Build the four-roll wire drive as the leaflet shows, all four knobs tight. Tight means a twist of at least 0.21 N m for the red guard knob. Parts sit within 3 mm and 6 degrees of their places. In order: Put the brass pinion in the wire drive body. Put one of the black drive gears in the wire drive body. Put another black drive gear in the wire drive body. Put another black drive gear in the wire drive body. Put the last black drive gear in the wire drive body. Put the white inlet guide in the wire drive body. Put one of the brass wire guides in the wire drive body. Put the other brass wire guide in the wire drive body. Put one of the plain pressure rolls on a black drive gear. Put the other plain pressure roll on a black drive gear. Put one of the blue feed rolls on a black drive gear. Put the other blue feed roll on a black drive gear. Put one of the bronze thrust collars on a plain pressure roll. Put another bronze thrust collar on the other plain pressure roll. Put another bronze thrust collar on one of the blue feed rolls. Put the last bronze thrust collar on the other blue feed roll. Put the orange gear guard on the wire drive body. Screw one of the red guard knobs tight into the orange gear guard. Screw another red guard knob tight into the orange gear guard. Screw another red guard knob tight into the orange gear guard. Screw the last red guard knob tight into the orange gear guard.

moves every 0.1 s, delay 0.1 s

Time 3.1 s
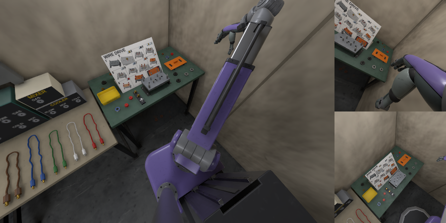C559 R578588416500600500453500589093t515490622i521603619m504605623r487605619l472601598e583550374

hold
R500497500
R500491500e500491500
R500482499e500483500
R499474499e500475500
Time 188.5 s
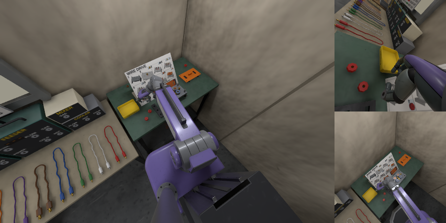C559 R447681382501600499400501495014t517525604i517571606m506536585r491532578l482532570e485627365

R429510502501537501500l500500501
R431511515501548501500
R439511528501553501500
R448509537502554502500
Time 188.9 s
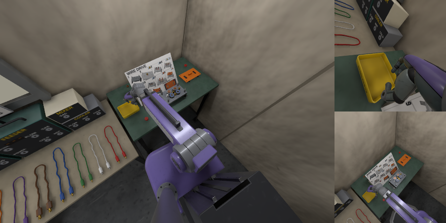C559 R421686386502600498413503550014t517525604i517571606m506536586r491532578l482532570e462630358

R459508545502550501500
R467508549502547501500
R476509553502542501500
R483509554503539500500
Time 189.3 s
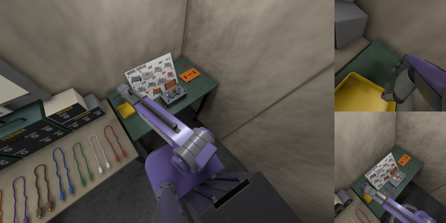C559 R407690404500600498459502591014t517525604i517571606m506536586r491532578l481532570e440634364

R489508555502535500500
R492508555502532500500
R496508556501531500500
R497508555501529499500
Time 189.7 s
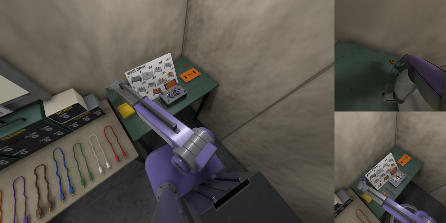C559 R403693425499600498502502600014t517525604i517571606m506536586r491532578l481532570e425638380

R499507551501527499500
R500507546501524499500
R501509535501518500500
R501511524501512500500
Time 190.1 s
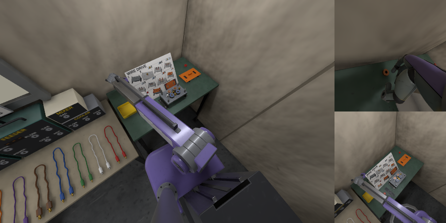C559 R403697442500600499534501594014t517525604i517571606m506536586r491532578l481532570e414642398

R502508512501507500500
hold
hold
R501499500
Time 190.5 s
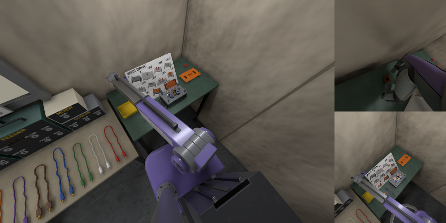C559 R403699446500600499540501592014t517525604i517571606m506536586r491532578l481532570e413644401

hold
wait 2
R502498499
hold
R502498500
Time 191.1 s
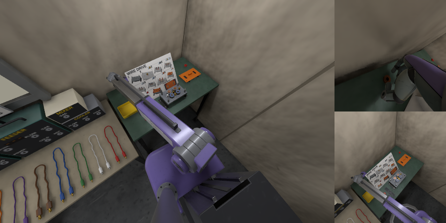C559 R403699446500600499540501592014t517525604i517571606m506536586r491532578l481532570e413644401

hold
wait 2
R502504500
R502510500501500500500
R502513500
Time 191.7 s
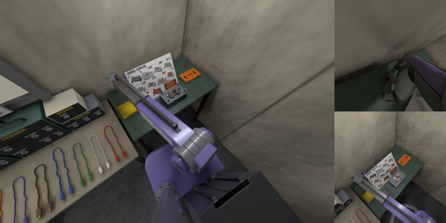C559 R403702446500600500540500592014t517525604i517571606m506536586r491532578l481532570e413646401

R501510500
R501505500
hold
hold
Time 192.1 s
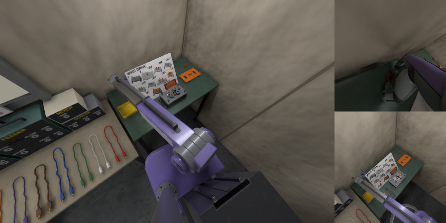C559 R403704446500600500540500592014t517525604i517571605m506536586r491532578l481532570e412649401

Rt501504500i501497500
R501500499t501505500i501495500
hold
Ri500495500
Rt500502500i500496500
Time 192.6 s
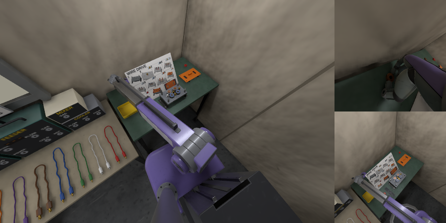C559 R403704446500600500540500592007t518529604i518566605m506536586r491532578l481532570e412649401

Rt500498500i499500500
Rt500500499i500498499m500499499r500499499l501500500
Rt500503498i501496498m500498496r500499496l501499496
Rt500505498i501494498l502499496
Rm500498496r500499496l502499496
